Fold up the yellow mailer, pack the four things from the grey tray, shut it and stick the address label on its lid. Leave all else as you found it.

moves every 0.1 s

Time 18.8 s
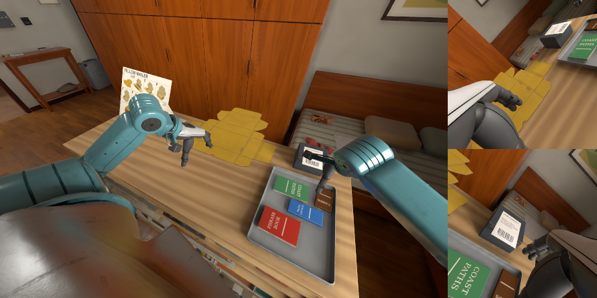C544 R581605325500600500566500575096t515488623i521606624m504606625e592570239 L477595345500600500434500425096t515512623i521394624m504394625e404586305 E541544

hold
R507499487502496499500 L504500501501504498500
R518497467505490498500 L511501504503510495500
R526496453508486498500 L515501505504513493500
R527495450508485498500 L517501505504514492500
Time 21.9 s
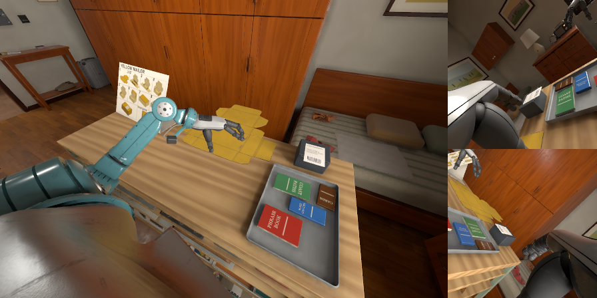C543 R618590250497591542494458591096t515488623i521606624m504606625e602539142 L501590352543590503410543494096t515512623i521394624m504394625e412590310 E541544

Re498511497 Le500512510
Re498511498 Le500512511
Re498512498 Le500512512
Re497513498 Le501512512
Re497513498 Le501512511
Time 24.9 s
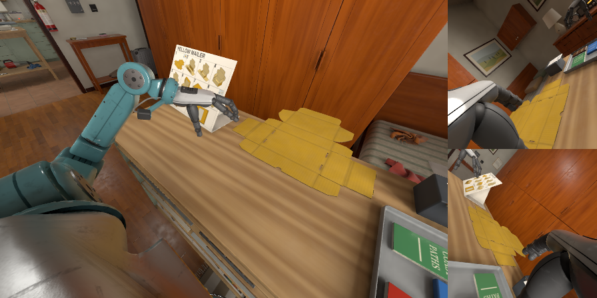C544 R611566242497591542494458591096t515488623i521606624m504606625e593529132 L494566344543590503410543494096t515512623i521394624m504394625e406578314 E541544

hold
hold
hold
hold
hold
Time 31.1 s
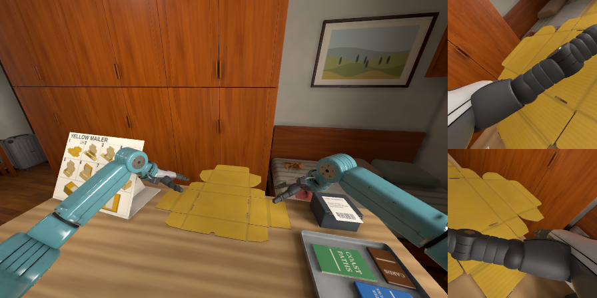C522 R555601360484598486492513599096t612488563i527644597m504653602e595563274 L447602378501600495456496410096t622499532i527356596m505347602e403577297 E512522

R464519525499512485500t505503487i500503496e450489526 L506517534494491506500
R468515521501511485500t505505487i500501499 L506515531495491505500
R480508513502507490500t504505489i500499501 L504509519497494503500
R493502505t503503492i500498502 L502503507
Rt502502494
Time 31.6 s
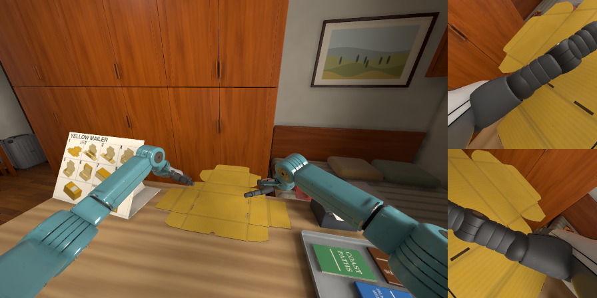C522 R545606367499599487507513599096t619494546i527644596m504653602e575559283 L449607388496599488466487407096t622499532i527355596m505347602e418572306 E512522

Rt502503493i500499501
Rt503505489
Rt502505490
R501500500t501503492
hold
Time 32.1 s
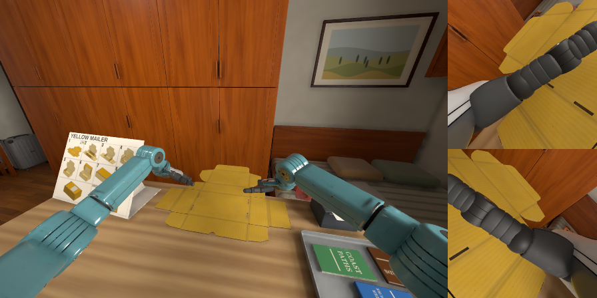C522 R545606367499599487507513599096t622501533i527643597m504653602e576559283 L449607388496599488466487407096t622499532i527355596m505347602e418572306 E512522

hold
hold
R498515497 L498514498
R497528495 L496528496
R497528495 L497528496
R498519496 L498519497
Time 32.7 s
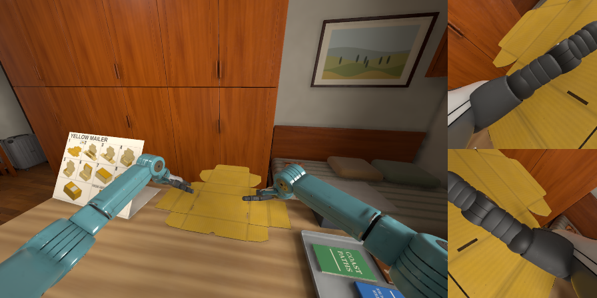C522 R544615365499599487507513599096t622501532i527643597m504653602e576564282 L448615386496599488466487407096t622499531i527355596m505347602e417576303 E512522

R498513494 L499513495
R497509492 L499510492i500499499
R495507485m500498503 L497508484m500503504
R493505477m501495507 L495505477i501498497m500507508
R491504470i500498502m501492510 L492504470i501497495m501511513
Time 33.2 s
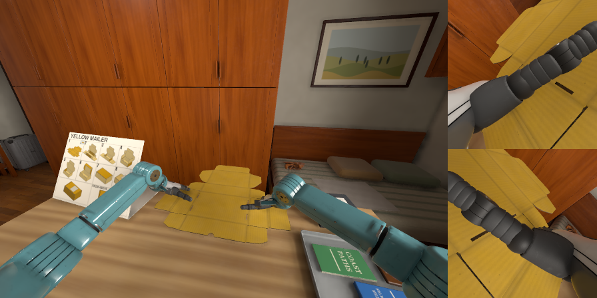C522 R542618360499599489507511599096t622501532i527645595m504657598e582568279 L447619381496599490466490406096t622499531i527354594m504343597e410581299 E512522

R490503467i500497504m502487515e519503492 L490504467i501496493m501513514
R489504465i500497504m503491511 L489504466497501501500i500498498m502514514
R489504465497500500500i500497503m504494507 L489505466i499500500m502513514
R489505465i500499500m504501499 L489505465i500502503m502514513
R489505465i500502496m504505493 L489506465i500504505m503513512
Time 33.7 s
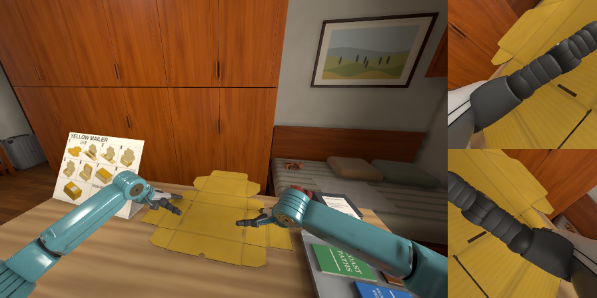C522 R537618343499600491507509599096t622501532i527642599m505654601e591570275 L441618364496600492466491407096t622499531i527353593m504347603e395585287 E512522

R489505464496500500500i499503496m503505493 L489506465m503509509
R488503465i499503497m502505493 L489507464m502508507
R488502466i499500501m500504493e505502496 L489506464m501507506
R488501466i500497505m498501498e504501497 L488506465m500507507
R488500467i501494508m496495507 L487505466m499507507
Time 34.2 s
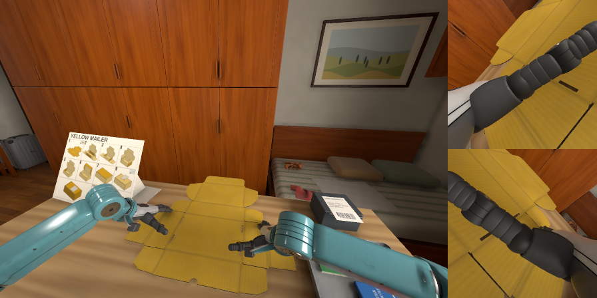C522 R530619324499599489508511599096t622501532i526647593m506662590e595573271 L435618347496600492465491407096t622499531i527356597m506347601e382582274 E512522

R486501469i502491511m497491513 L484505467m497507508e476478477
R482502471i503492510m499489515 L480505469
R478503472497500500500i504497504m501487515 L476505470i499500500m497506508
R477505472i505504494m503487515 L475506472m498507509
R477506473i504505494m504489512 L476505473i499501501m499510511
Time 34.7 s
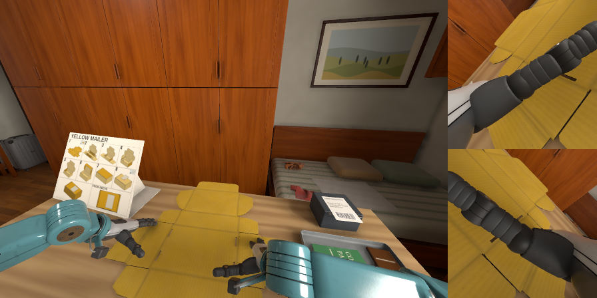C522 R521618310499600491509509599096t622501532i529642598m503656599e591576273 L425619332496600492465491407096t622499531i527356596m503344599e368564261 E512522

R476505473i500504494m506489512 L477505473496500501500m500507508e494410495
R475505473i497500500m507492509e478506508 L476505472i500502502m501504505e504416497
R476506474i496498502m508493507e478506507 L475505471i501503502m503503503
R477505475i497498503m508494507e480501507 L475504473i502503503m503502502
R480504478m506493508e482494508 L479504476i502504504m503501501
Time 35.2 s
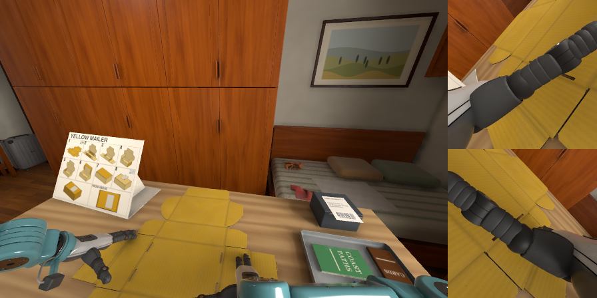C522 R509618297499600491509509599096t622501532i527644596m507658597e580578276 L414619319496600491464491407096t622499531i527356596m506343597e369526256 E512522

R483503481m503491511e484489509 L483503480i502504505m501505506
R485504483i500499501m499491511e485489509 L485503482i500504506m499508510
R485504484m496491511e485489508 L485503483i499505506m497511512
R490504489i501498502m494492510e490493505 L490504488i497504505m495512513
Rm493493509 L494505494i495502503m495512512
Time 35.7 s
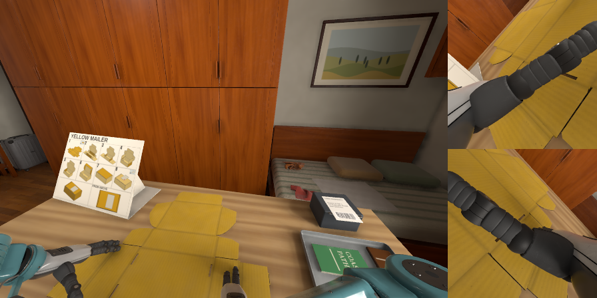C522 R502618289499600491508509599096t622501532i526643597m504658597e572573281 L407618312497600491464491407096t622499531i528359600m505346601e371518251 E512522

Rm495494508 Li494500499m495513512
Rm497496506 Li495495493
Rm499497504 L497506497496498501500i496495494m498513513
R500504499i502499501m501498503 Li499495494m500512512
Rm502499501 Li503495494m502511511
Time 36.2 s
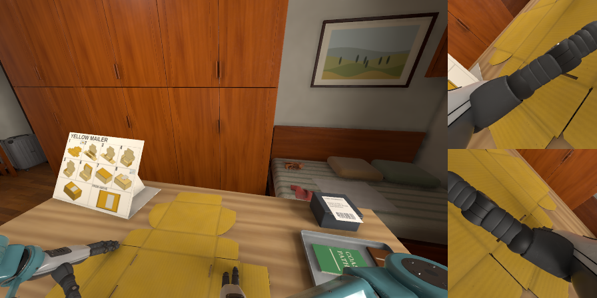C522 R502618289499600490508510599096t622501532i527644597m503658596e572572281 L407618312497600492463491407096t622499531i522355595m503347602e371518250 E512522

R499501499m504500501e500506496 L498503497i504499498m502511511
R499494499497500500500i501498502m504500500e500509490 L498497497i503500500m503511511e500493503
R499486499498500500500i500498503m504500500e500506485 L498489497i502500500e499487501
R500478500i499500501m501497504e499500483 L499481497m501507506e499481500
R500472500i499501499m498496505e497496484 L500474498499500501500i501500499m499497497e501475499
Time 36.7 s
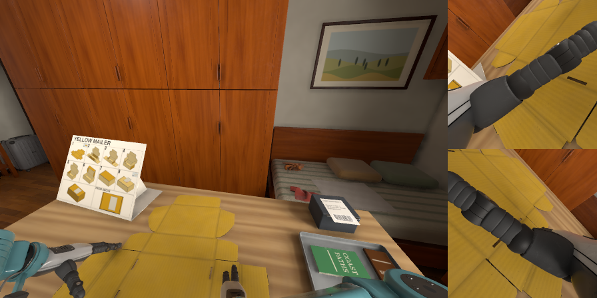C522 R502618291499599488508512599096t622501532i528643598m507658596e572580278 L407618313496599489465489407096t622499531i527355595m506357612e371518252 E512522

R500475501m497496505e497493485 L500475499m498492492e500478497
R500480501i500502497m498497503e498490487 L500479500m498492492e497483497
R500480500i500505494e498489487 L500480500i500497496m499495495e497485497
R500479500e498489487 L500479501e497485497
R500479500i500503496e497489487 L500479500m500499499e496485496
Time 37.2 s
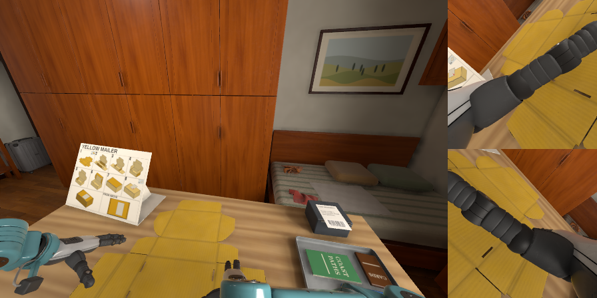C522 R503617296499599488508512599096t622501532i527645595m505653602e572587276 L408618318496599489465488407096t622499531i527356596m504347602e371520255 E512522

R500480500i500500499e497489487 L500480500i500498498e496487496
R500481500i500498502e496490487 L500481500e496488496
R500481500i500498502e495492486 L500481501i500500499e496489496
R500484500e495494484 L500484501499500500500i500502502e495492497
R500491501e494499483 L500490500e494498498
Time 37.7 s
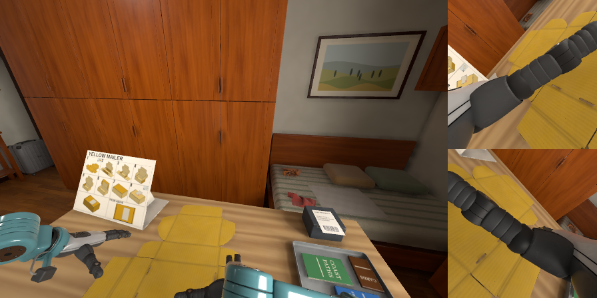C522 R504618300499599488508512599096t622501532i527644596m505653602e571593273 L409619323496599489465488407096t622499531i527355595m504347602e370525258 E512522

Re495505488
hold
hold
R500498500500500500500
hold
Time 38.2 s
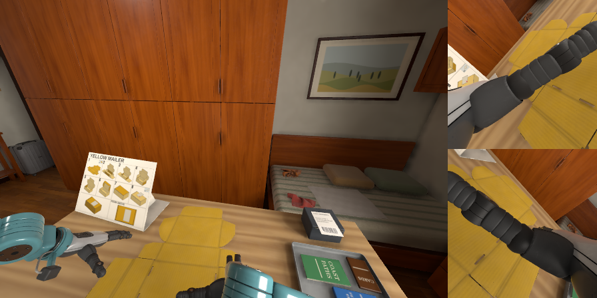C522 R504620301499599488508512599096t622501532i527643597m505653602e570597271 L409620323496599488465487407096t622499531i527356596m504347602e369527258 E512522

L500500500 B498501503
B492504513
B482510528
B472516544
B465520557
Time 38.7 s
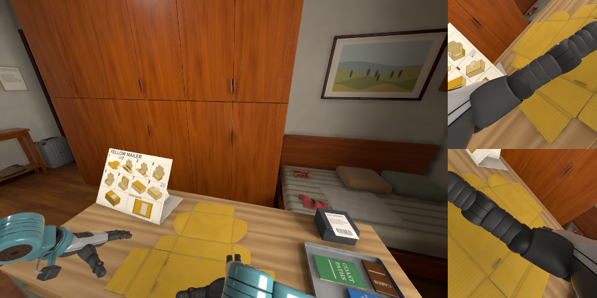C522 R504620301499599487508513599096t622501532i527643597m505653602e569597271 L409620323495599488465487407096t622499531i527356596m504347602e369527258 E512522

B460522564
B458522566
B459521564
B464519557
B472516545
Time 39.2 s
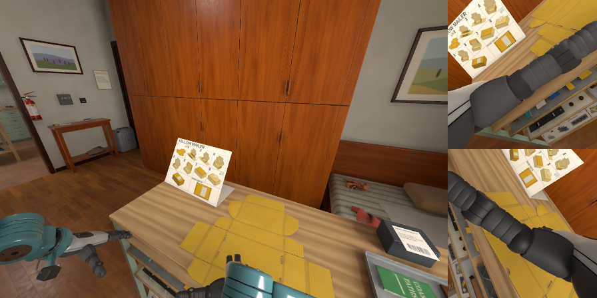C522 R505620301499599488508512599096t622501532i527643597m505653602e570597271 L409620323496599488465488407096t622499531i527356596m504347602e370527259 E512522

B482511531
B492504514
hold
R502501501
hold
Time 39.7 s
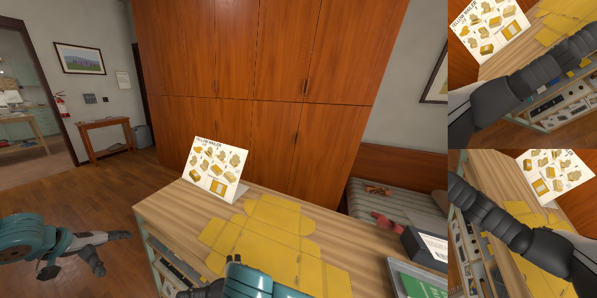C522 R504620301499599488508512599096t622501532i527643597m505653602e569597271 L409620323496599488465487407096t622499531i527356596m504347602e369527258 E512522

hold
hold
hold
hold
E492514
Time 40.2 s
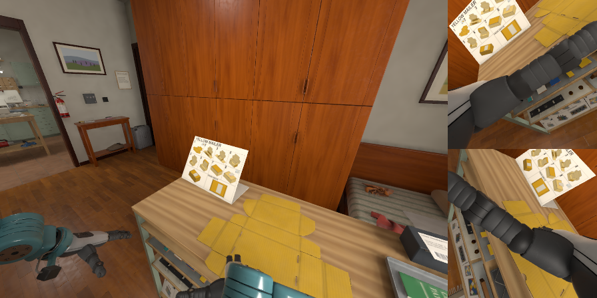C522 R504620301499599488508512599096t622501532i527643597m505653602e570597271 L409620323496599488465487407096t622499531i527356596m504347602e369527258 E512522

E475541
E457571
E446589
E449585
E464559
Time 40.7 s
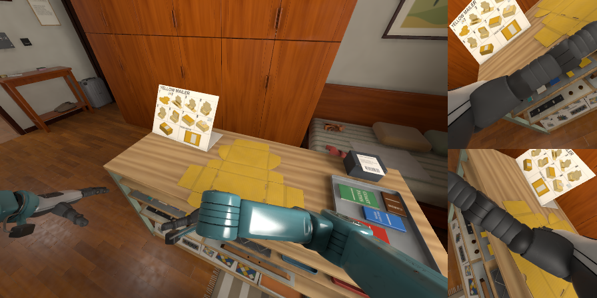C542 R489613303501599488488512598096t622501532i527643597m505653602e559589287 L391613305498599488484487402096t622499531i527356596m504347602e365520233 E500542

hold
hold
hold
hold
hold
hold
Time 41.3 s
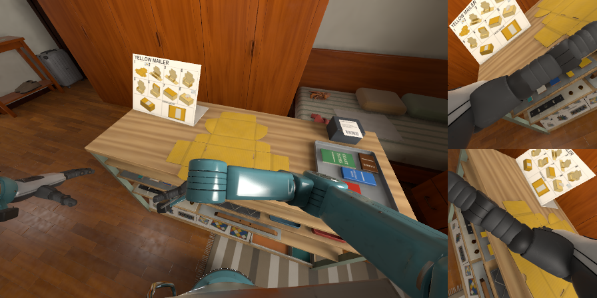C548 R484610304502599488481512597096t622501532i527643597m505653602e555587292 L386611299499599487491487401096t622499531i527356596m504347602e366517226 E496548

R513507513498502500500e519491508 L517505516500502500500
R526515525497504501500e537482513 L533509532500504500500
R531517531496506501500e540486508 L536510538500504500500
R529515528497506501500e534494499 L533509535500504500500e507600518
R530513526498505501500 L535509534500504500500
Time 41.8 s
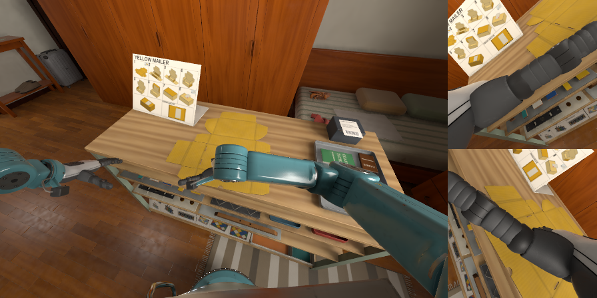C548 R497617316500599483489517598096t622501532i527643597m505653602e570582295 L402615315499599487484487402096t622499531i527356596m504347602e364553232 E496548

R534514527498505501500 L539510538501505501500
R537514528499505501500 L541511539500505501500
R537512526500505500500 L540510539500505500500
R538511524500505500500 L539510538501505500500
R539510523501504500500 L539511539501504500500
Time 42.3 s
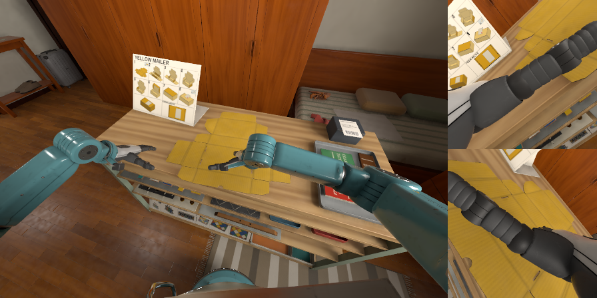C548 R517624329497598481497519598096t622501532i527643597m505653602e586581290 L423621335497599487476487404096t622499531i527356596m504347602e380579254 E496548

R541509522502504500500 L539511539501504500500
R541508520502505499500 L539510539501505500500
R542506519502505499500 L539510539501505500500
R543504519502504499500 L539511538501505500500
R543503517502504499500 L539511538501504500500
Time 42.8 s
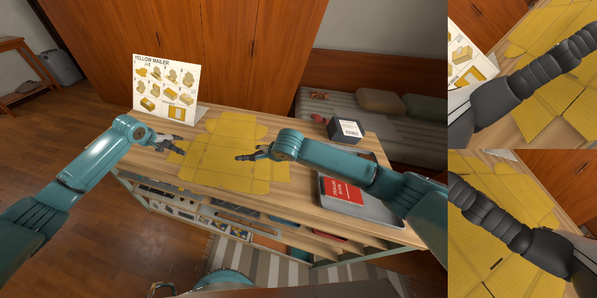C548 R540627340498599485505515599096t622501532i527643597m505653602e600578283 L445626356496599487468486406096t622499531i527356596m504347602e401584275 E496548

R542503516503503498500 L538510538501504500500
R530502511503502498500 L526507527501503500500
R513501505 L511504512
hold
R499499500
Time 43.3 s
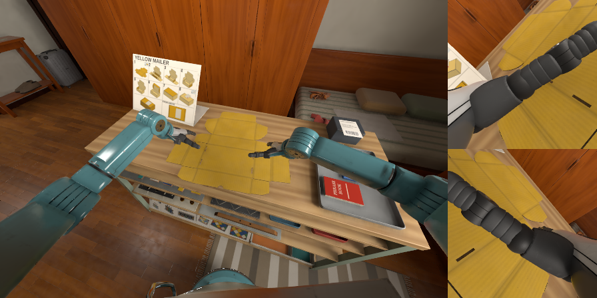C548 R550628343499599488508512599096t622501532i527643597m505653602e606576279 L454629365495599488464487407096t622499531i527356596m504347602e415582285 E496548

hold
hold
R502514497 L501514497
R503528495 L502527495
R503528495 L502528495
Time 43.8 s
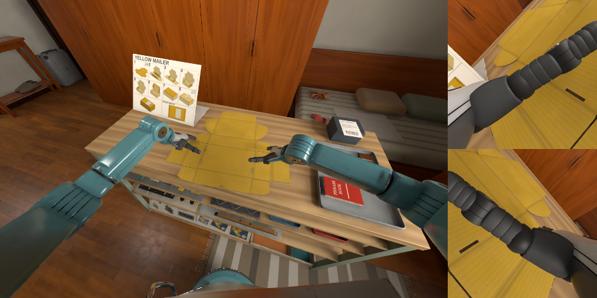C548 R551635342499599488508513599096t622501532i527643597m505653602e606577278 L454636364495599488465487407096t622499531i527356596m504347602e415584283 E496548

R500519496 L501519497
R499513496 L499514495
R497510493 L499510492m500501501
R495507487499501500500m500499502 L497508488m501504504
R491505481m500495507 L494506485498501500500i500502503m502506507
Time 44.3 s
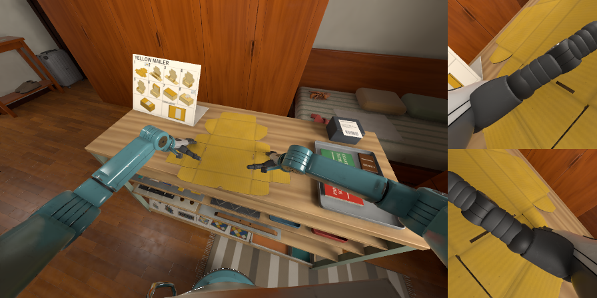C548 R549640338499599489509511599096t622501532i527645595m504658597e606581275 L454640360496599490465490407096t622499531i527355595m504343597e414588279 E496548

R489503476498502500500i500498503m501493509e501503497 L491505482497503501500i501504505m502510511
R487503473498502500500i500496505m502488514 L489504481497503501500i501506507m502513514
R487504472497502500500i500495506m503488514 L489505480497503501500i501504505m503513514
R486504472497502500500m504489512 L488505480496503501500i500503502m503513513
R486504471497502500500i501497503m506494507 L488506480496503501500i499499498
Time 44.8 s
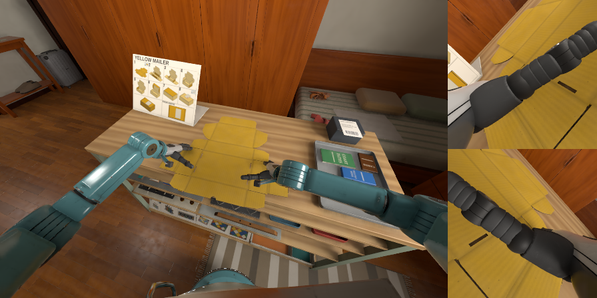C548 R543639326499600491514509599096t622501532i527641600m503653603e606583273 L448639352496600492460491409096t622499531i528358599m505347602e405590273 E496548

R486505471496502500500i501499500m507501498 L488506480496503501500i498495494m502512512
R487506473495502501500i500502497m507505493 L489506481i497495494m501510511
R488505476496501501500i499504495m506505493 L489506482495502502500i497495494m501509510e487497493
R488504478496501500500i498504496m504505493 L490506484495503502500i500497496m500509510
R489503480m501504493 L491505485i502500500m500509509
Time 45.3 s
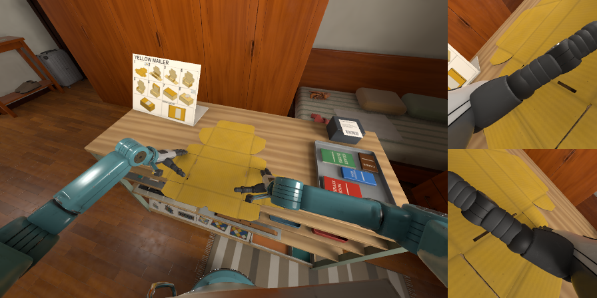C548 R536640314498599489518511598096t622501532i527647592m508661592e603588270 L443639345495600492456491411096t622499531i525353593m505345601e397589266 E496548

R493501488i498498503m497502496 L494505489i502501501m499506506
R497501495498500500500i499494508m493500500 L497505494496501501500i501502502m499504504
Ri501494507m491499502 L499505497i500502503m499505505
Ri503495505m491497504 Li500502502m500508508
R502500499498499500500i505500500m499495507 L500502498m501510511
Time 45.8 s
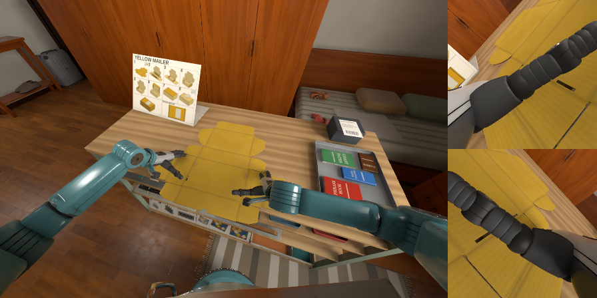C548 R535640312498599490519511598096t622501532i526645596m498659594e602589270 L443640343495599491455490411096t622499531i526356596m504345599e396589265 E496548

R509489503498494500500i507504494m504494508e512486503 L507492495499499500500i501502501m502512513
R516477507498488500500i506504494m507495507e522475503 L514483490501498499500i501503503
R520476510499484500500i501503495m506495506e527471499 L521485485504500498500i500501501m503508508
R521485509500483500500i497499501m502498502e527472494 L526492481506503497500i500499500m501497498
R522493509501483500500i496498503 L528500478507504496500m499493493
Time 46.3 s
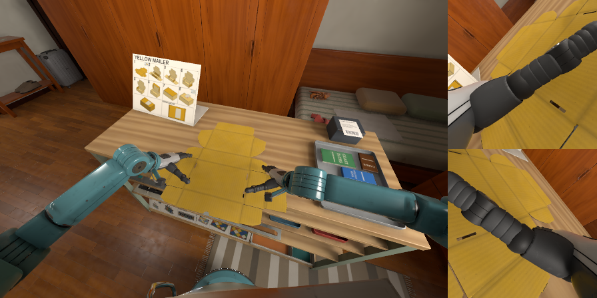C548 R544631316501599489494511599096t622501532i529646594m505652603e612578269 L452634336499600499454498411096t622499531i527357597m506353609e395591261 E496548

R522497508501482501500m499501499 L529504476507504496500m499493492
R523498508501482501500i498501498m499501499 L530505474507504496500m499495494
R523498509501483500500 L531505475508504495500
R522499511502483501500 L531507477508503495500
R521501514502483502500 L531509479508503495500
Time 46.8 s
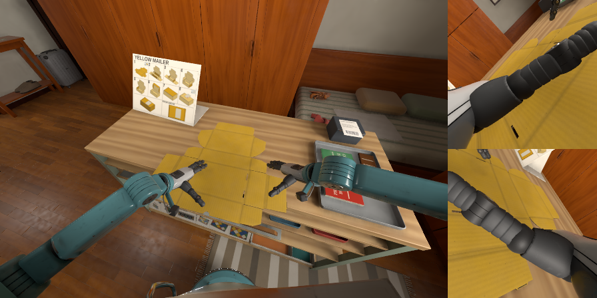C548 R556631321503600492462509592096t622501532i527644597m504653602e623566262 L469637324508599513449515415096t622499531i527356597m505347602e397598250 E496548

R521503518503483502500 L531512482509503494500
R520504521504483503500 L531514484510503493500
R520505522505483503500 L530516485511503493500
R521506524505483503500 L530516486511503493500
R519508525505484504500 L528516488511503493500
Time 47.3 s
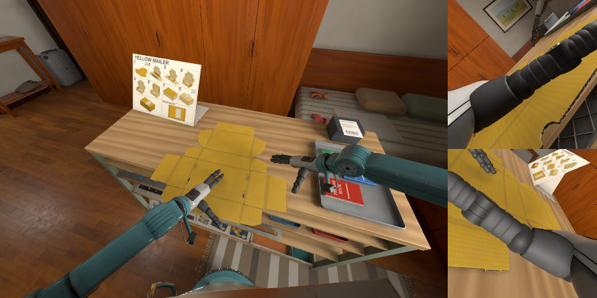C548 R567633333499600500435499576096t622501532i526644597m504653602e625560261 L485645316521593530448537423096t622499531i527356597m505347602e406607237 E496548

R517510527505485505500 L524516490511503493500
R513516529508488507500 L517517495511502493500
R511521532511492511500 L511517500511500493500
R509526533512495512500 L507518503511500492500
R508526532511496512500 L505517504511500493500
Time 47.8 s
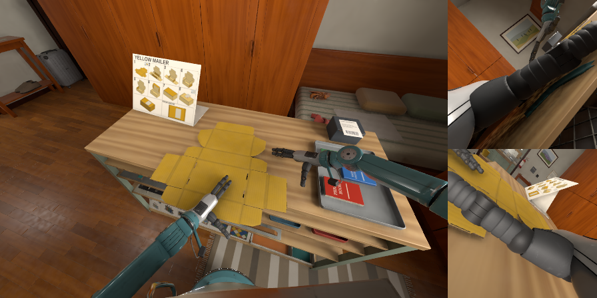C548 R573643350481597515426476563096t622501532i526644597m504653602e619571266 L493653315534581547453558434096t622499531i527356597m505347602e417612225 E496548

R504517520507498507500 L502511503507500496500t500501500
Lt499502500
R500500501501500500500 Lt499503499i500499498
Li500498496m499502502
Li500501500
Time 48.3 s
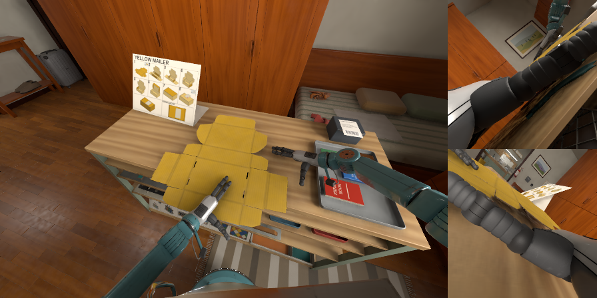C548 R573646353476595519426469560096t622501532i526644597m504653602e613578268 L494655316536578551454562436096t621501531i527355595m504346601e421613223 E496548

R498500501 Lt501498501i500501501m499503503
R486501508 Lt501497502
R472502517500499500500 Lt501496499i500500501m500503503
R465502521500498500500 L500502501
R465502520 Lt500499497m500502502
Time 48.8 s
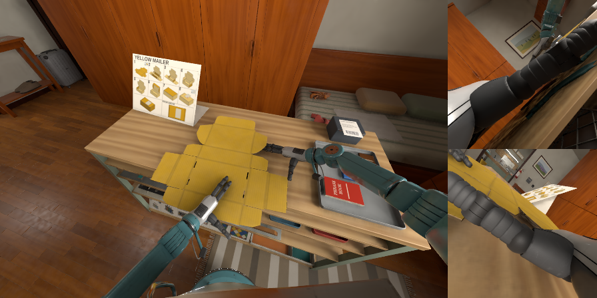C548 R562647360476595518425469559096t622501532i526644597m504653602e607580274 L494655316536578551454562436096t623496531i527356596m504347602e421613223 E496548

R466501520500499499500
R467500519501498499500m501501499e476500522 L500500500t499505502m500499500
R475500514 L500496499495500503500t498507504m500500501
R486500508501499500500m501501499 L500490499490501506500
R494500504500499501500 L500485498487502509500t500501500i500501501m501503503
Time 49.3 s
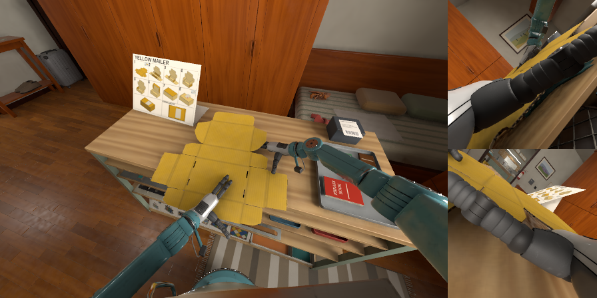C548 R550647368476595518424469557096t622501532i526644597m505654601e597582283 L493652316531584543450554432096t621502533i527356597m504346601e418612226 E496548

R502500499500500500500 L500504500503500498500m501502502
Rm500499500 Lt501498498m501500499
Rm499500499 Lm500500499
Rm499500500 Lm500502502
Rm498500500 Lm500501501
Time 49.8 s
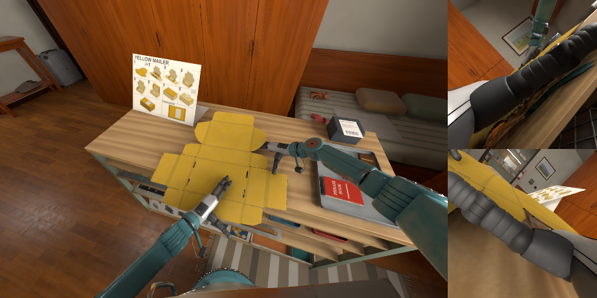C548 R550647367476595518424470557096t622501532i526644597m504654601e597582283 L494654316534581548453559434096t623496533i527357597m505346601e419612225 E496548

Rm499499501 Lm499501502
R499499500m500499502 L500497499497500502500m499502503
R498499502m501500501 L500493499491500507500m499503504
R497499503500499501500m502500501 L500489498486501510500
R497499503m503500500 L500489497484502511500e483492534
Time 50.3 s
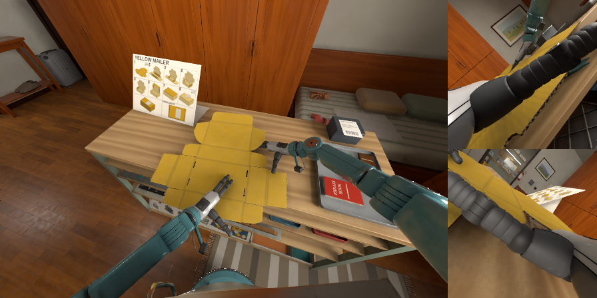C548 R550647368475595518424469557096t622501532i526644597m505653603e596582283 L493650315526590536447545428096t623496533i527357597m503347602e414611231 E496548

R498500503i501503496m502501499 L500495497485502510500m501502503
R499500502i501505494m500502497 L500506497490502507500m503502503
Rm499503496 L500512498494501504500m505504504
Ri501504494 Lm507500500
Ri501503494m499503496 L500509499i500504504m509498496
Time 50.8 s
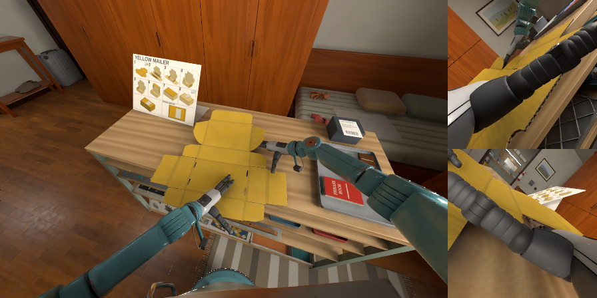C548 R549647368475595518424469557096t622501532i528648591m505653602e595582284 L493650314520594527444534425096t623496533i527354593m504342596e412609238 E496548

Ri500501497 Li500506507m510496494
Ri499497504 Li500510511m508497494
Ri498491511 Li500512513m502497495
Ri498493510 Lm494498497
R500491499500499501500i499494508 Li501512513m492502503
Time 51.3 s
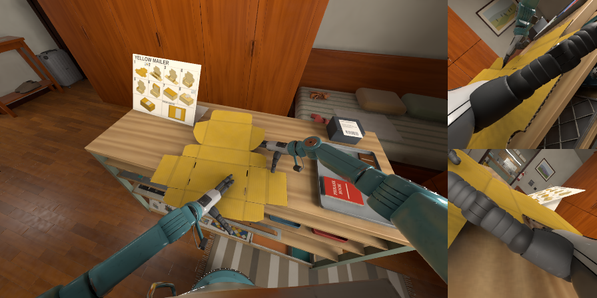C548 R549647368475595518424469557096t622501532i526641600m505654601e595582284 L493651314521594527444534425096t623496533i526354593m508339592e412609238 E496548

R500473496501497502500i500496505 Li502512513m494505507
R499459492502495502500i501500500 Li502513513
R498455487502495502500i502505494 L499509499496500504500i503513513m498501501
R495456481501495503500i502505494e529478489 Li504513513m497499498
R492459476501495503500i502505494 Li504512512m496497495
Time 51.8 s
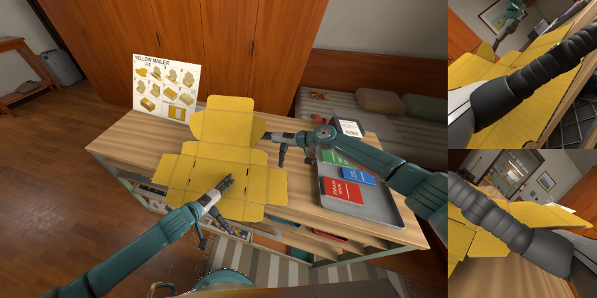C548 R548626361470594519421465550096t622501532i526640601m505654601e607573280 L493649314522593529444536426096t623497533i527355595m505341595e412609238 E496548

R490463472501495503500i502504494 Li504512512m495496493
R490468467501495502500i502504494 Lm495496494
R489474463500495502500i502505493 Li505513513m495498496
R488479459499494501500i503507492 Li504513513m499501502
R488485457499494500500i503505494 L500511499i503513513m503507511
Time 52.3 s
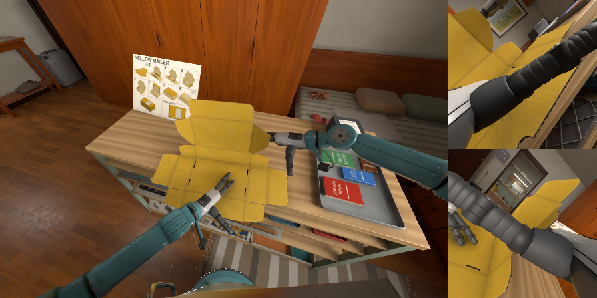C548 R542611342467593517418463543096t622501532i527647592m505655601e619564270 L493650314522594528444535425096t623497533i529355594m500339591e412609238 E496548

R488490456499495499500i502502498e515483484 Li501513513m504508512
R488496454499495498500i501497505 Li500513513m503506508
R489501454499495498500i500492510 Li498512512m502502502
R489508455499496499500i500492510 Li496512512m503502502
R488514457499497499500i500494506 Li495512512m504504504
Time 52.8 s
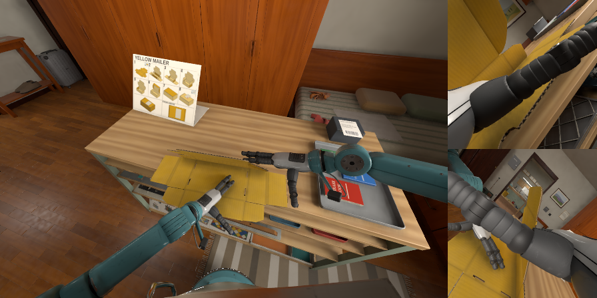C548 R535612318469594513414466538096t622501532i527641600m505655601e626558262 L493651314521594527444534425096t623497533i527356597m504344599e412609239 E496548

R488520460499497499500i500499500 Li496512511m505506506
R489526463499498499500i500505494 Lm504508508
R491527468i501506492 Li498511510m503509509
R492521476500500499500i502506491 Li499509509m501508509
Ri503504494 Li500508509m500505507
